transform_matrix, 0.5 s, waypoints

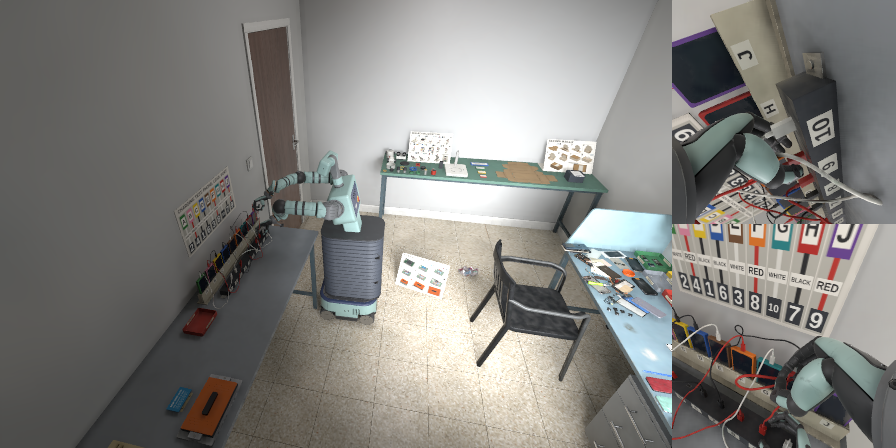R 594 216 1019, 4 58 -81, 100 0 5, 0, tips 15 32 91, 16 43 92, 6 37 56. L 599 214 837, 12 89 -45, -99 11 -4, 26, tips 13 -20 104, 18 -59 105, 3 -59 105. Base. Camera -231 1957 2147, 14 -82 -55, -99 -16 -1
right matrix: -0.031 0.999 0.039 0.594 0.814 0.003 0.581 0.216 0.580 0.049 -0.813 1.019; gripper: 0.000; thumb: 0.015 0.032 0.091; index: 0.016 0.043 0.092; middle: 0.006 0.037 0.056
left matrix: -0.019 -0.993 0.116 0.599 -0.447 0.112 0.887 0.214 -0.894 -0.035 -0.446 0.837; gripper: 0.026; thumb: 0.013 -0.020 0.104; index: 0.018 -0.059 0.105; middle: 0.003 -0.059 0.105
base: 0.000 0.000 0.000

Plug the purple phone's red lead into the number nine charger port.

right matrix: -0.030 0.999 0.039 0.593 0.814 0.002 0.581 0.213 0.580 0.049 -0.813 1.022; thumb: 0.015 0.035 0.089; index: 0.017 0.039 0.089; middle: 0.006 0.037 0.057
left matrix: -0.027 -0.996 0.080 0.539 -0.561 0.081 0.824 0.203 -0.828 -0.022 -0.561 0.894; gripper: 0.028; thumb: 0.013 -0.019 0.104; index: 0.018 -0.061 0.105; middle: 0.004 -0.060 0.105
